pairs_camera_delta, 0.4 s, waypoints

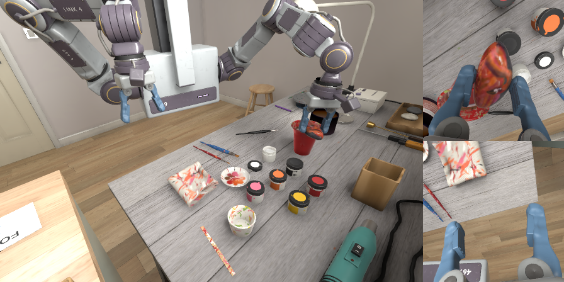R -160 -69 472, 5 85 52, -78 37 -51, 72. L 276 -37 543, -1 85 53, -100 -5 6, 39. Base. Camera 419, -6 -85 -52

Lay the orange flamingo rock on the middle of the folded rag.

R: position x=+0 y=+0 z=+0 rotation rx=+0.0 ry=+0.0 rz=-0.1 | L: position x=-132 y=+66 z=+18 rotation rx=+0.4 ry=+4.5 rz=+3.1 grip=-8 | base forward=-1 left=-1 turn_left=+0.0
